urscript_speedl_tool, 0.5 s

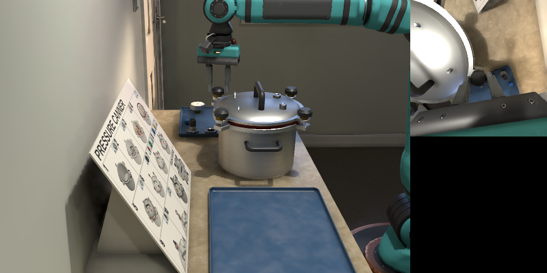R 38 388 1225, 0 100 0, -98 0 21, 36. Camera 1439, 0 40 92, 100 0 0

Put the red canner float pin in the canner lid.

speedl(in_tool([0.000, 0.000, 0.000, 0.00, 0.00, 0.00]), a=5)
rq_move(146)
